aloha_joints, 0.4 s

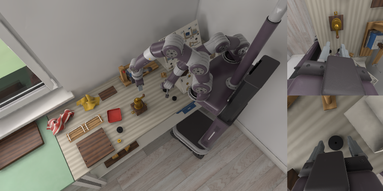R joints -59 67 35 54 -46 40 140, 364 123 50, 35 -31 -88, -66 -75 0, 78. L joints 30 16 27 96 0 41 32, 391 382 317, 0 0 -100, 88 -47 0, 34. Torso joints 836. Base. Camera -148 788 1345, 39 -32 -86, -72 -69 -7
[0.522, 0.286, 0.465, 1.682, -0.007, 0.709, 0.562, 0.36, -1.038, 1.161, 0.605, 0.938, -0.794, 0.704, 2.445, 0.83, 0.836, 0.000, 0.000, 0.000]

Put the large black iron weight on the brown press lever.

[0.521, 0.286, 0.465, 1.682, -0.007, 0.709, 0.563, 0.36, -1.040, 1.220, 0.589, 0.894, -0.793, 0.704, 2.445, 0.83, 0.836, 0.000, 0.000, 0.000]
